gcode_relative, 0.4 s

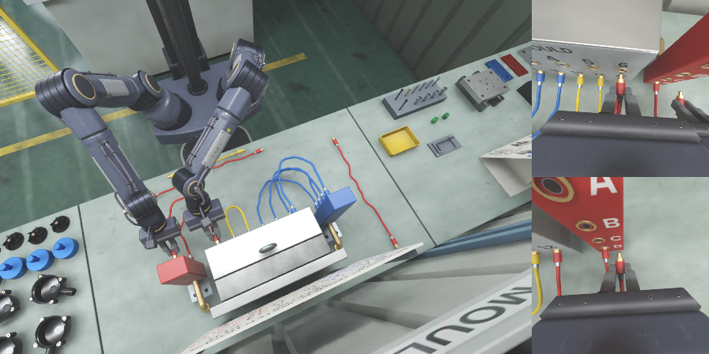R 595 -282 106, 50 -1 -87, -1 -100 0, 15. L 611 -135 154, 50 0 -87, 0 -100 0, 15. Base. Camera 819 -55 1019, -35 16 -92, 39 92 1

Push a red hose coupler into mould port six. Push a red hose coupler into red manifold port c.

T1 G91 G1 X-0.3 Y0.0 Z0.2 A0.0 B0.0 C0.0 S0.0
T2 G91 G1 X19.3 Y0.6 Z0.7 A0.0 B0.0 C0.0 S0.0
